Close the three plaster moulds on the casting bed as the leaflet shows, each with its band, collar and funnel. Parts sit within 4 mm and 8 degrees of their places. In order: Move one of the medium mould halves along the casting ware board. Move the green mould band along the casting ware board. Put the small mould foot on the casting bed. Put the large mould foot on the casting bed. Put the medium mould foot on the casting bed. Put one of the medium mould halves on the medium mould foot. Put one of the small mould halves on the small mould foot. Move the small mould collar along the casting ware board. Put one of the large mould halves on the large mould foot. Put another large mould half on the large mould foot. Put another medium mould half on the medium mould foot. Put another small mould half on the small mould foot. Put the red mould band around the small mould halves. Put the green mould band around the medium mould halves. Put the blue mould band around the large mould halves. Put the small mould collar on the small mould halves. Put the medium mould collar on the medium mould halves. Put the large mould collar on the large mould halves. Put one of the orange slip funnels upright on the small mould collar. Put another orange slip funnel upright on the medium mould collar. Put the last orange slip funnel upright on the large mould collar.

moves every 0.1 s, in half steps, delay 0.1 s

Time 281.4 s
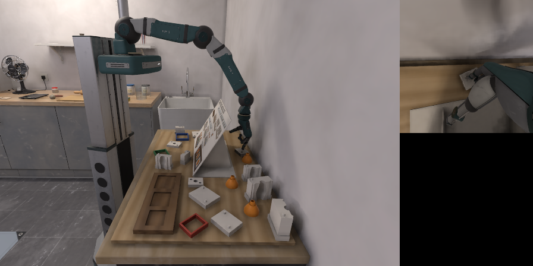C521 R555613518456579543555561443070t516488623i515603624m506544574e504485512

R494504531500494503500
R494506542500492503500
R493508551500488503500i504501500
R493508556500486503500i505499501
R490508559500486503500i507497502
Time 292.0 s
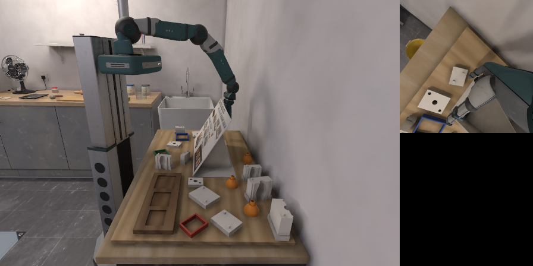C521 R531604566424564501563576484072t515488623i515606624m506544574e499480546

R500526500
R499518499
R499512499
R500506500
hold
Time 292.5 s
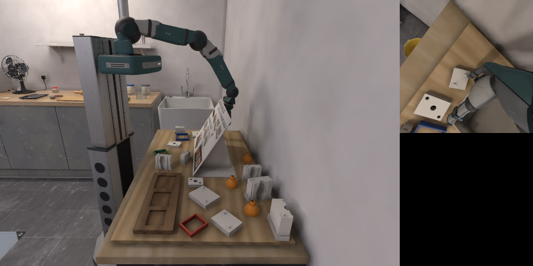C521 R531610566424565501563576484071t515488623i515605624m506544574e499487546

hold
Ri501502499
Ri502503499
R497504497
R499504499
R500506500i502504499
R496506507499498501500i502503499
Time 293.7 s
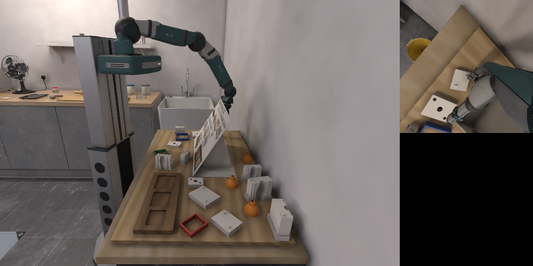C521 R528611573424565497565575487069t515488623i515601625m506544574e497488550

R488502520500492503500i503498501
R493502515500494503500i502498501
R496502510i501498501
R497500506500498500500
R499500501i500499500
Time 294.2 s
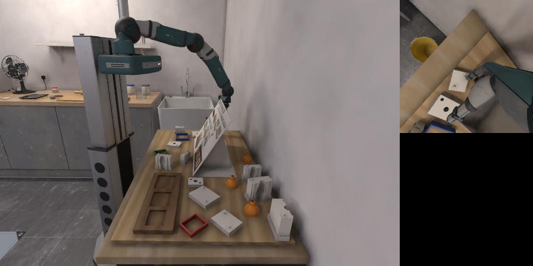C521 R526611578424564494565576489067t515488623i517597626m506544574e495489554

Ri499499500
Ri499500500
Ri499506499
Ri499508498
Ri499509497
Ri499510497
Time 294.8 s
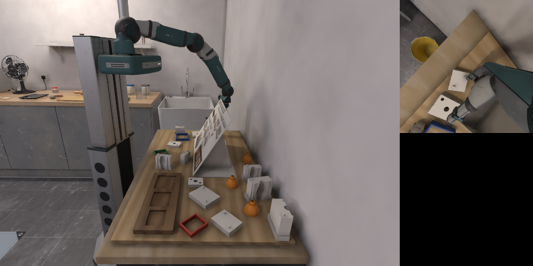C521 R526611578424564493565576490068t515488623i516598626m506544574e495489554

Ri499510496
R500500500i499512496
R499488499i500513495
R500476500i500513495
R501468499501498499500i500506498
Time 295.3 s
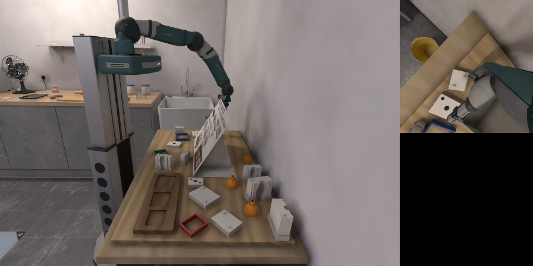C521 R526609578424565494565575490072t515488623i515607623m506544574e495487554

R500468500503496494500i500499501
R497480500507492490500i500495502
R496494501510490485500
R497504503513486479500
R497508503515484475500
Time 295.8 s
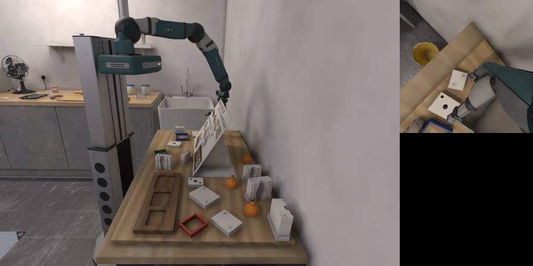C521 R526605579431572493572569499071t515488623i515605624m506544574e495477555

R496510501516482473500
R496510501515482472500
R499510501515482472500
R497512500513484471500
R496512501513484471500
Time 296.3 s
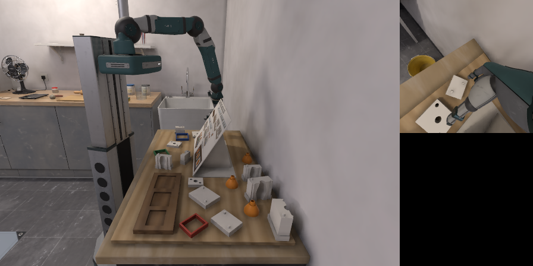C521 R526608579452587494585549520071t515488623i515605624m506544574e494469555

R494512500512482469500
R494512500512482469500
R496512501511484468500
R496510501510484470500
R494510500508486473500
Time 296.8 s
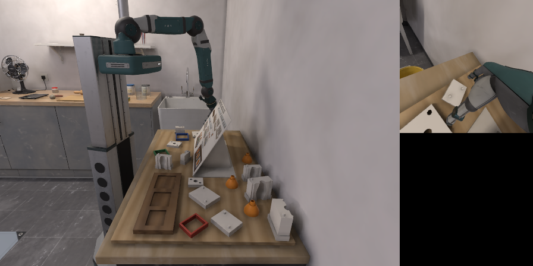C521 R526612580479598498591521537071t515488623i515605624m506544574e494469556

R496510501506488477500
R496510501506492480500
R497510500505494485500
R499510499503494489500
R500512500
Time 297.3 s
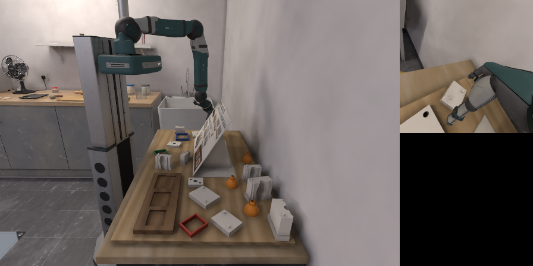C521 R526614580497600501589502546071t515488623i515605624m506544574e494473557

R499512501500498497500
hold
R500502500501500499500
hold
hold
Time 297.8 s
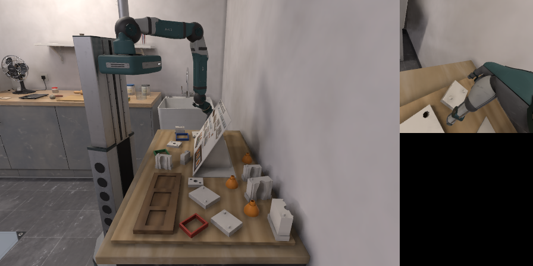C521 R526616580499600502588500547071t515488623i515605624m506544574e494476557

R499502499t500504501i500495501
R499504499t500512501i500489501
Ri500494501
R500502500t500506500
R500504500i500501500
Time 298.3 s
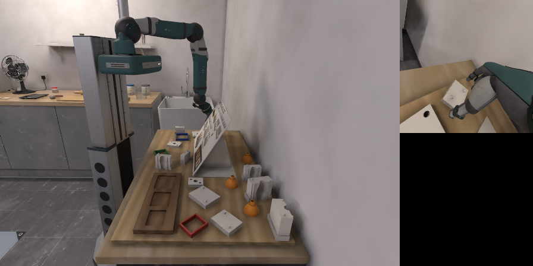C521 R526617580499600502589500547056t516499624i515596626m506544574e494477557

Rt500506501i500493501m500500499
R500504500t500501500i500497500m501500500
Rt500506501i500497501m500500499
Rt500511501i500492501m500500497
Rt500498500i500501499m499500500
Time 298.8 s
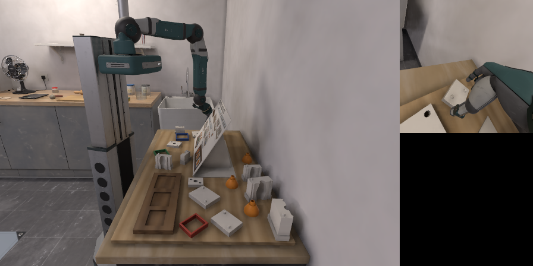C521 R526618580499600502588500547050t516503625i515593626m506544574e494477557

Rm500500501
hold
R500502500
R500512500
R501522501
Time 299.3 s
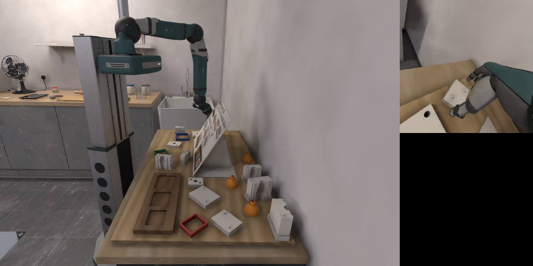C521 R526618580499600502588500547053t516500625i515594625m506544574e494478557

R501524501
R500522500
R499516499
R499510499
R500504500
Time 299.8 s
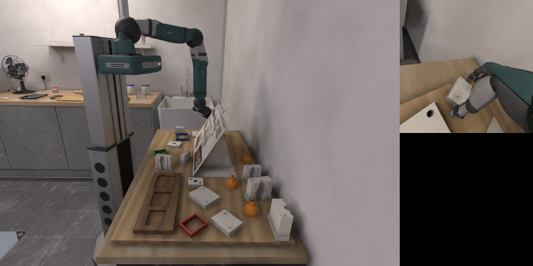C521 R526623580499600502588500547054t515500625i515594625m506544574e494483557

hold
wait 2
R501502499t500504500i500494500
hold
Ri500494500
Rt499503500i500494500
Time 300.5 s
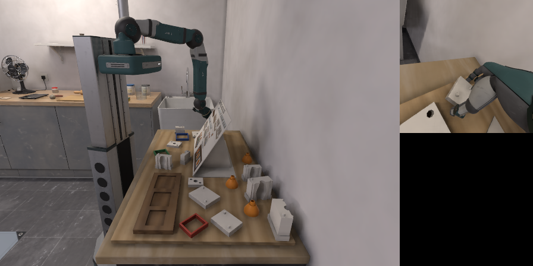C521 R526624580499600502588500547049t516502625i515589625m506544574e494484557

Rt499504500i500494500
Ri500494500
Rt500503500i500501500
Rt500502500i500497500
Rt501506500i501493500m500500498
R500500500t501509500i501488500m500500497
R500500500501502501500m500500497
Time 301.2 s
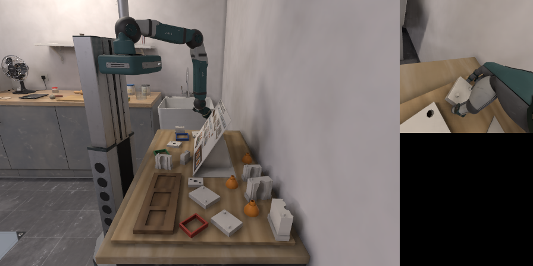C521 R526624580499600502588500547042t515506625i515583625m506544573e494484557

R499500499506508503500m500500497
R500502497510514504500t500508500i500491499m500500497
R501502496514520506500i500492499m500500497
R501502496515524507500t500507500m500500497
R501502496517524506500t501507500i500493500m500500497
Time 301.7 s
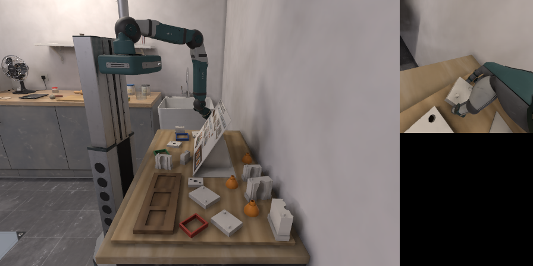C521 R526624580496599510593500536042t514506625i515582625m506544568e494484557

R501502496515522505500m500500497
R499502496513518504500i501494500m500500497
R500502497510514502500
R500502497507510502500
R500500497504506501500t502507500m500501500
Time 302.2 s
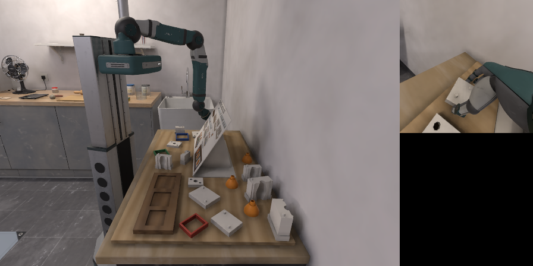C521 R526624580496597522598500520042t514506624i516582626m506544564e494486556

hold
hold
Rt501509500i500491499m500500501
Rt501517499i500483498
Rt501525498i501476496
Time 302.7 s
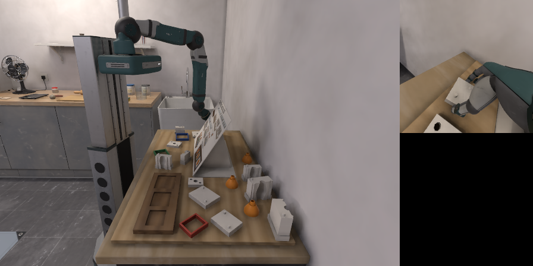C521 R526624580495597524598500518042t515506624i516582625m506545564e494486555

Rt502525498m500500499
Rt502526497i503475496
R500498500m500501498
R500484500
R501468501
R500450500
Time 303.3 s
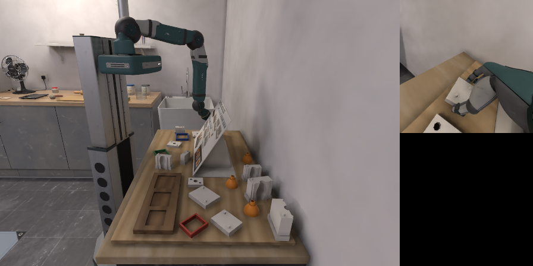C521 R526623580495597524598500518041t515507624i516582625m506545563e494485555

R497440500
R486444497
R472452494
R454452484500498500500
R440448475
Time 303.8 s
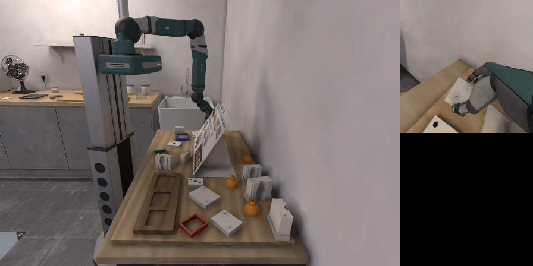C521 R523610579495597524598500518041t516507624i516582625m506545563e494471556

R430442459501502501500
R430440448500504503500
R439446442499506501500
R446454441499508501500
R453470440501510501500
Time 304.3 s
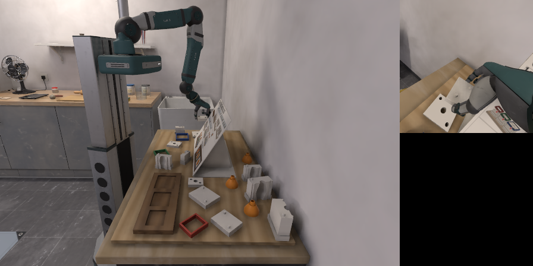C521 R507595568496597524599500516041t516507624i516582625m506545563e493457553

R459486437501514501500
R459506426501518501500
R458520413499522501500
R458526404499526501500
R459528400500530500500
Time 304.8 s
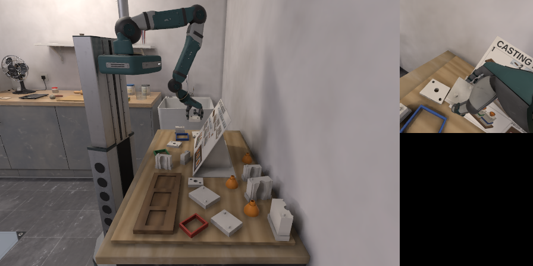C521 R495593550498597525600501502041t516507624i516582625m506545563e498460543

R462526397500534500500
R467524399499538501500
R469520402499538501500
R473518406500538500500
R475514410500540500500
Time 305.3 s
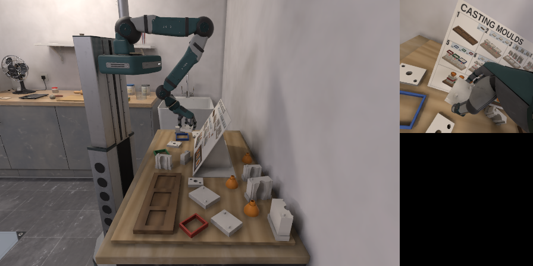C521 R486599524505597524596502471041t516507624i516582625m506545563e505476518

R476510412500540500500
R479504415499538501500
R480502416499538501500
R482500415500538500500
R480502413500538500500
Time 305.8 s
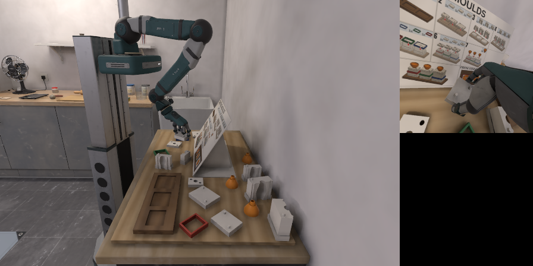C521 R480601502513597521580503440041t516507624i516582625m506545563e500481488

R482502409500540500500
R482500406500540500500
R482500401499538501500
R481502396499538501500
R481500391499536501500
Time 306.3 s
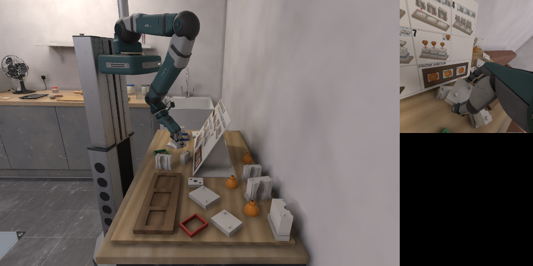C521 R476602479520597516553503416041t516507624i516582625m506545563e486478462

R481500388499534501500
R482504387499530501500
R484508388500528500500
R484512391500524500500
R485516389500522500500
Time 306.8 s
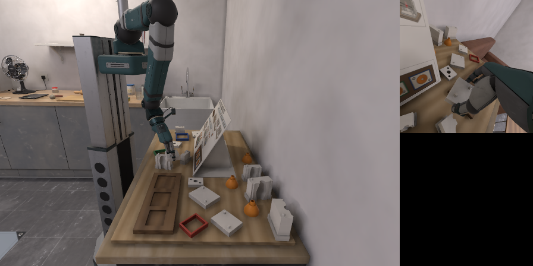C521 R472603450523597509526503404041t516507624i516582625m506545563e467470445

R485518389500520500500
R485516389500518500500
R486516391499516501500
R488516389499514501500
R488516389499512501500
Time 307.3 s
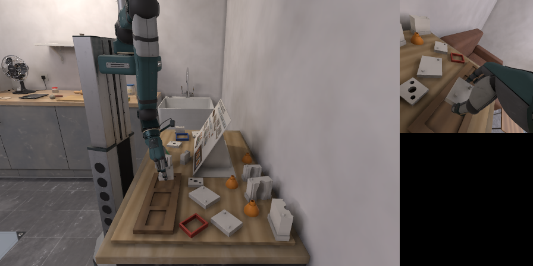C521 R469608421524597506509504400041t516507624i516582625m506545563e454469438

R489516391500512500500
R488516398500510500500
R489514405500508500500
R492510419497506500500
R493512438499506499500
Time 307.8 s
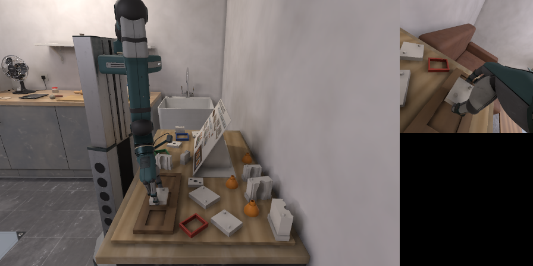C521 R467612394525597504499504400041t516507624i516582625m506545563e446474434

R495514455
R496518470500502500500
R496514484
R496512496
hold
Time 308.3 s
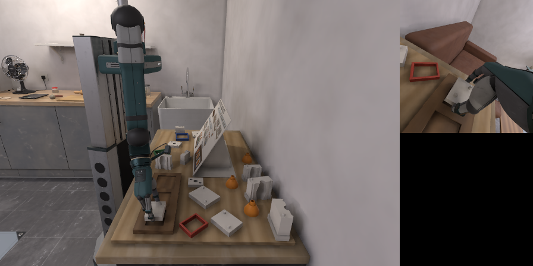C521 R466616383525597503496504400041t516507624i516582625m506545563e444480433

R500502500
hold
hold
hold
R500504500496498499500
R501508501492498500500
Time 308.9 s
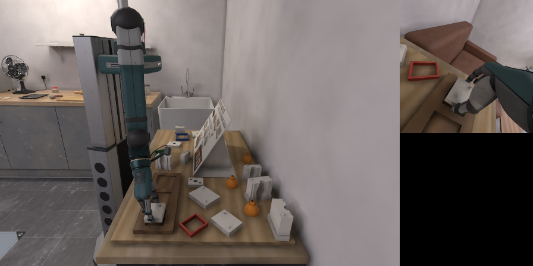C521 R466617382525597502496503400041t516507624i516582625m506545563e444481433

R501510501492498500500
R501508501494498500500
R501506501
R501506501
R500506500
